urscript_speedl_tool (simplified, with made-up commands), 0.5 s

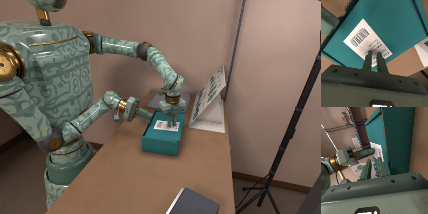R -51 448 729, 92 34 -20, -33 94 7, 19. L 55 472 710, 0 100 0, 92 0 38, 14. Base. Camera 565, 0 47 88, 100 0 0

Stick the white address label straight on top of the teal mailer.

right: speedl(in_tool([0.202, -0.058, -0.011, -0.27, 0.00, 0.00]), a=5)
right: rq_move(178)
left: speedl(in_tool([0.035, -0.044, 0.000, 0.00, 0.00, 0.00]), a=5)
left: rq_move(223)
set_base([0.000, 0.000, 0.000])
